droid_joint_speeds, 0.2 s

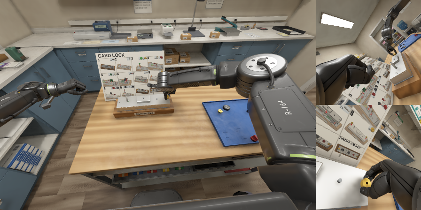R joints 100 22 -117 89 61 -72 104, 604 -101 94, 0 0 -100, 89 -45 0, 19, tips 13 23 105, 20 54 105, 6 55 105, -9 36 47, -18 35 43. L joints 78 59 -92 56 -4 68 76, 597 321 170, 29 -62 -73, -24 69 -68, 0, tips 29 -54 85, 17 -35 54, 4 -34 54, -8 -32 49, -19 -32 46. Torso joints 783. Base. Head -5 48. Camera 133 -5 551, 66 -6 -75, -9 -100 0

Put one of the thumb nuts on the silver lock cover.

[0.13, -0.05, -0.14, 0.00, 0.15, 0.06, 0.11, 0.95, 0.000, 0.000, 0.000, 0.000, 0.000, 0.000, 0.000, 0.000, 0.000, 0.000, 0.000, 0.000, 0.000, 0.000, 0.000, 0.04, 0.02, 0.00, 0.04, -0.02, -0.02, 0.04, 1.00, 0.000, 0.000, 0.000, 0.000, 0.000, 0.000, 0.000, 0.000, 0.000, 0.000, 0.000, 0.000, 0.000, 0.000, 0.000, -0.016, 0.000, 0.000, 0.00, 0.00, 0.00]
